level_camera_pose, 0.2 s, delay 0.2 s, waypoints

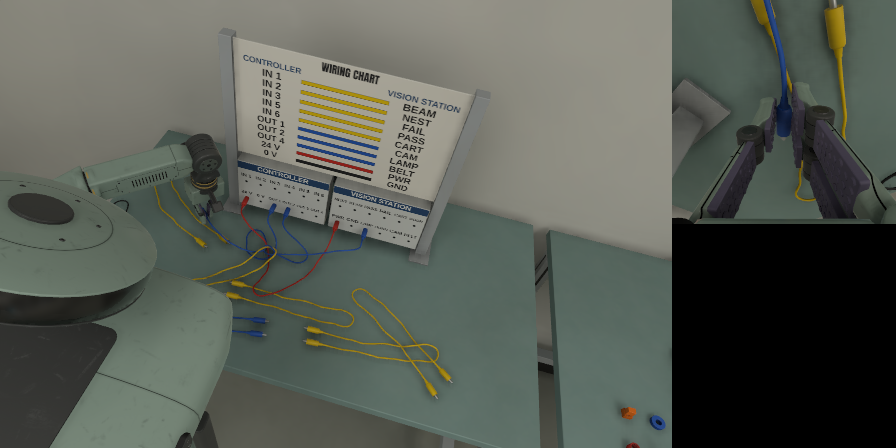R -238 990 871, -9 98 15, -83 0 -55, 12. Base. Camera 1041, 9 75 66, 99 -12 0
R440747468491598515417500445012 B500500500

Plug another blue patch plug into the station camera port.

R440741468491599514417500444000
